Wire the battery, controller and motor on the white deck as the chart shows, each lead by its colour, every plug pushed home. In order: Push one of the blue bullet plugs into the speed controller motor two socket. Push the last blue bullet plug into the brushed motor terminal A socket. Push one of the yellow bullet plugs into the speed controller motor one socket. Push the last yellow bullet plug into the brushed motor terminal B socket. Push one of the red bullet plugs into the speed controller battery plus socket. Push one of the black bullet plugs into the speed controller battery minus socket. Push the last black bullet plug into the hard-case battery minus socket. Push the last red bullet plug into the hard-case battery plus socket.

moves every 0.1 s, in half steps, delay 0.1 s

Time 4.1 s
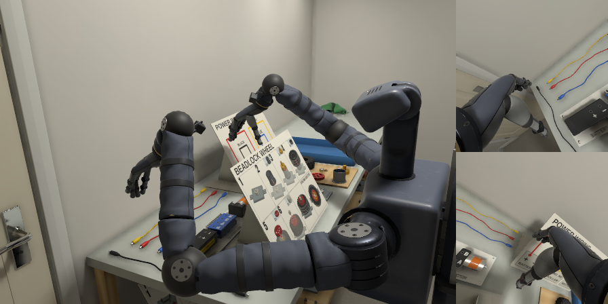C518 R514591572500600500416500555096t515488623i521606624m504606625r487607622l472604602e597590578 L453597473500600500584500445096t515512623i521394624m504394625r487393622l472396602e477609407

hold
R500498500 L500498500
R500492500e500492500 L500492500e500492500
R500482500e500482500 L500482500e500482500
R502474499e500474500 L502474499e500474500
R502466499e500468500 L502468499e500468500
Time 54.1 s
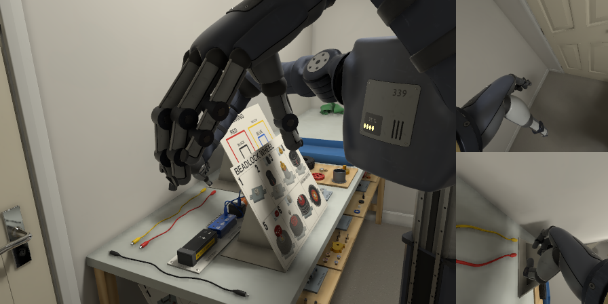C518 R477630576546574549447479582012t517527607i517566608m506543574r490540566l479539560e518539553 L503522326500600500589500545096t515512623i521394624m504394625r487393622l472396602e572534314

R492512533486482471500
R492512533485478474500
R494514532486474476500
R495518531492470479500
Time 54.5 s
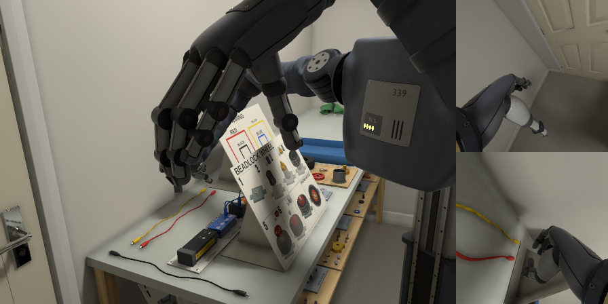C518 R476632583554568551432499573012t517527607i517566608m506543574r490540566l479539560e519539554 L503522326500600500589500545096t515512623i521394624m504394625r487393622l472396602e572534314

R494524532502474490500
R493530530510480502500
R492526520511486508500
R495520509508490507500
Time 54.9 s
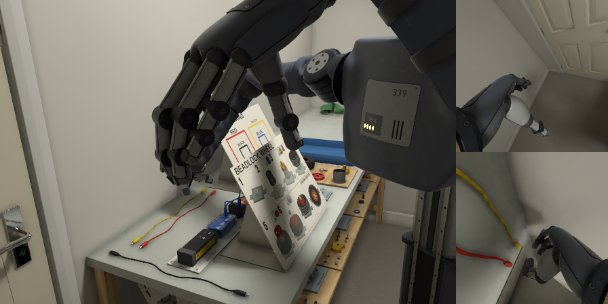C518 R474637590549563560420505560012t517527607i517566608m506543574r490540566l479539560e519540553 L504522326500600500589500545096t515512623i521394624m504394625r487393622l472396602e573534314

R499510503504496504500
hold
hold
hold
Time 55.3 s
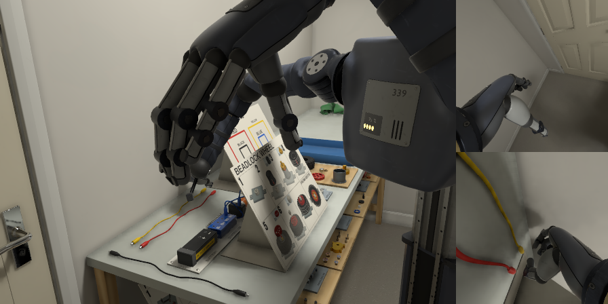C518 R474640592545562564418500557012t517527607i517566608m506543574r490540566l479539560e518543552 L503522326500600500589500545096t515512623i521394624m504394625r487393622l472396602e572534314

hold
R499502503t500502499i500498499
R496506506502502499500t501507497i501493497m500500498r500500498l500500498
R497512508t500502499i500498499m500501500r500499500l500500499
R496518506501502502500t501507498i501493498m500500498r500500498l500500498
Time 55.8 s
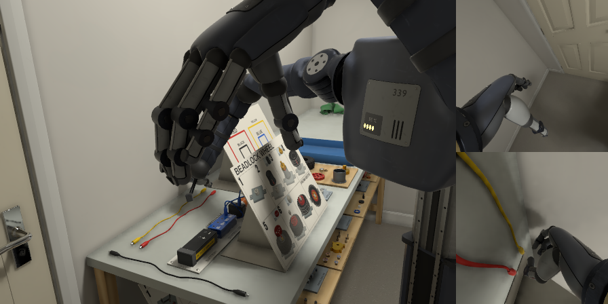C518 R473641593545561565418500557007t518531605i518563606m506543573r490540565l479539559e518543552 L503522326500600500589500545096t515512623i521394624m504394625r487393622l472396602e572534314

R498522505t500498501i500500501m500500501r500500501l500500501
R499522503t501504499i501495499m500500499r500501499l500500499
R500518500t499497502i499503502m500500502r500500502l500500502
R502514499
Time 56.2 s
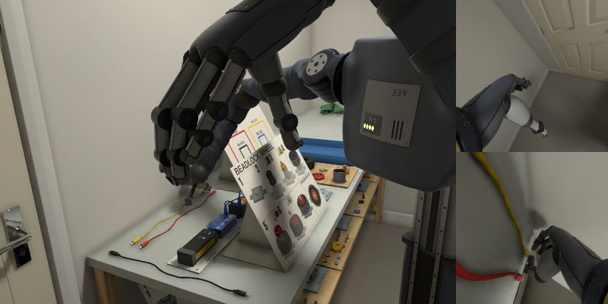C518 R473646593545562564419499558003t518534605i519560606m506543573r490540565l478539558e516548549 L503522326500600500589500545096t515512623i521394624m504394625r487393622l472396602e572534314

R503508501
R500504500
Rt500499500
hold
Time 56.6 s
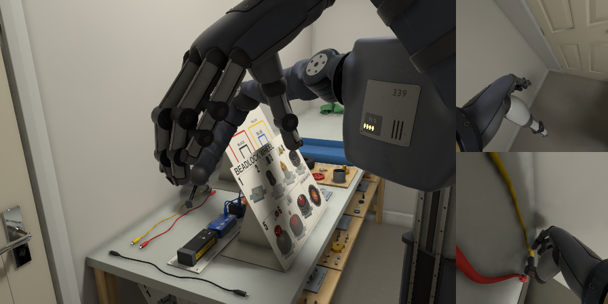C518 R473647594545562564419499558008t517531606i518563608m506543574r490540566l478539560e516549549 L503522326500600500589500545096t515512623i521394624m504394625r487393622l472396602e572534314

hold
Rt501505500i501495500
R502502499
Rt500504500
Rt500502500i500497500
Rt500500498i500497498m500500499r500500499l501500499
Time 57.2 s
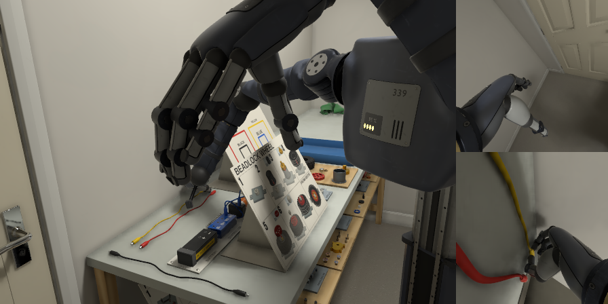C518 R473647593545562564419499558002t517534607i518559608m506543574r490540566l478539560e516549549 L503522326500600500589500545096t515512623i521394624m504394625r487393622l472396602e572534314

Rt501503497i501494496m500500497r500500497l501500497
hold
Rt501502499i501497498m500500497r500500497
R500500500t500503500i501496499m500500497r500500497l501501497
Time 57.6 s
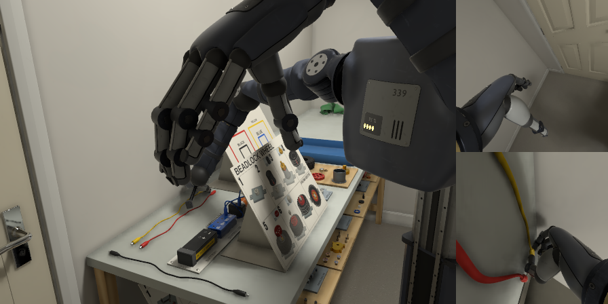C518 R473647593545562564419499558001t518534605i519558607m506543572r490540564l479539558e516549549 L503522326500600500589500545096t515512623i521394624m504394625r487393622l472396602e572534314

R500496500500502500500i501495498m500500497r500500497
R507480496500504500500t500505498i501493497m500500497r500500497
R513460494500508500500m500500497r500500497l500500498
R513454491498518510500t500507498i501493497m500500497l500500498
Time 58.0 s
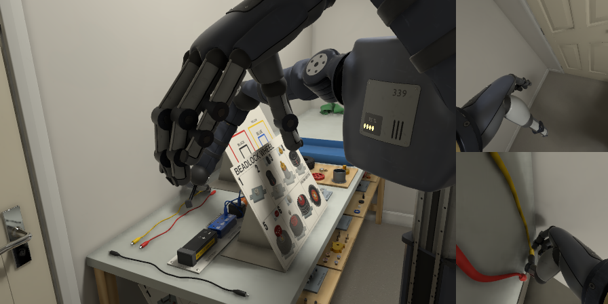C518 R474645593547562563420499560001t518535605i519557608m506543568r490540560l479540555e517546551 L503522326500600500589500545096t515512623i521394624m504394625r487393622l472396602e572534314

R513458491498526519500t500507497i501492496m500500497r500501497l500500498
R511464490498528523500t500506498m500500497l500501498
R509470491499528525500m500501498
R507474492501530524500m500501498r499501499
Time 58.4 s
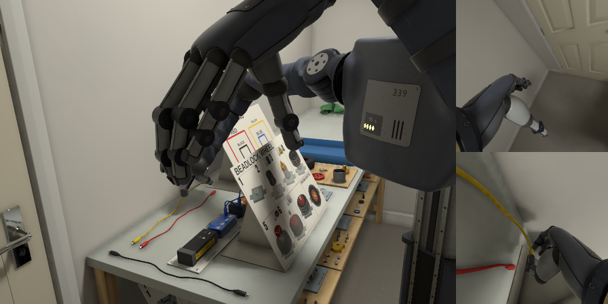C518 R476637591548568555430491571001t518535606i518557608m506543565r491541558l479540552e519541553 L504522326500600500589500545096t515512623i521394624m504394625r487393622l472396602e572534314

R507474492501530524500m500501499l500501499
R509474491501530524500m500501499r499501499
R509476491501530524500r500501499
R508478489503530523500
